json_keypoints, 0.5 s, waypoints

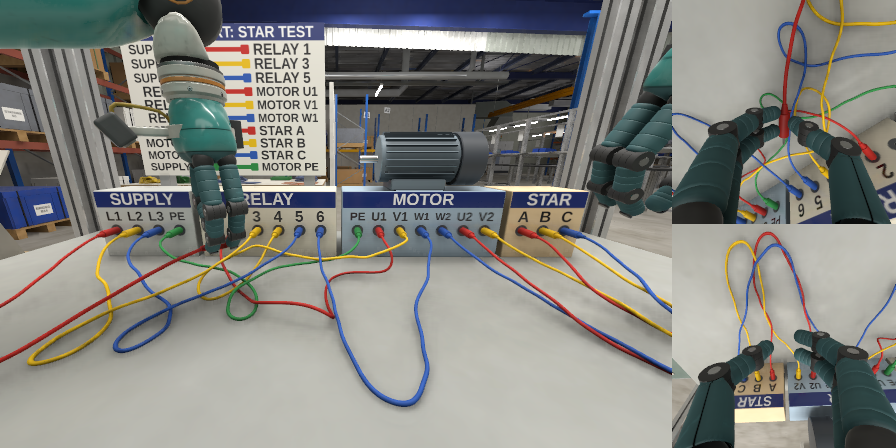R 441 -311 148, 23 0 -97, 1 100 0, 22, tips 0 -20 146, 12 19 147, -12 19 147. L 476 142 95, 0 -3 -100, 73 68 -2, 7, tips 0 13 145, 12 -12 146, -12 -11 146. Base. Head 0 15. Camera 199 0 184, 97 0 -26, 0 -100 0
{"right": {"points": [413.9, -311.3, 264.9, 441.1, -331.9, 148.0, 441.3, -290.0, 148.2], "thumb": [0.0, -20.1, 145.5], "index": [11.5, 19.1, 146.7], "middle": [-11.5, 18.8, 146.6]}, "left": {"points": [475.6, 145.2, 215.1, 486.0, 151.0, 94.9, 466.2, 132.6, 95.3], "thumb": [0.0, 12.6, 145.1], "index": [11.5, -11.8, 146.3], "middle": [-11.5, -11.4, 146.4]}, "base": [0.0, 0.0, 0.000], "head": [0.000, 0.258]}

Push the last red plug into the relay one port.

{"right": {"points": [414.1, -311.3, 264.6, 441.3, -332.1, 147.6, 441.5, -289.8, 147.8], "thumb": [0.0, -20.8, 145.2], "index": [11.5, 18.7, 146.8], "middle": [-11.5, 18.9, 146.5]}, "left": {"points": [574.7, 216.9, 198.9, 580.8, 225.7, 79.0, 577.9, 205.9, 79.1], "thumb": [0.0, 3.0, 141.4], "index": [11.5, -4.4, 143.6], "middle": [-11.5, -4.2, 143.7]}}
